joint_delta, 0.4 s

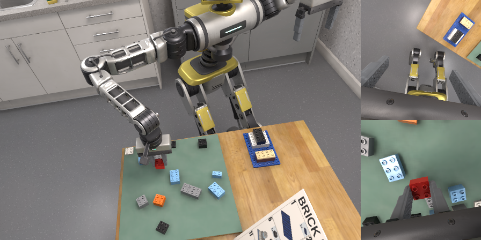R joints 77 97 -88 113 -93 79 42, 312 -461 68, 0 0 -100, -44 -90 0, 30. L joints 131 30 -91 93 -53 106 -117, 369 105 386, 0 0 -100, -9 -100 0, 110. Torso joints 323. Base. Camera 851 -563 823, -65 25 -72, 48 87 -13

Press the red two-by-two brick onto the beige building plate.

R513379552542500574659470 B500500500
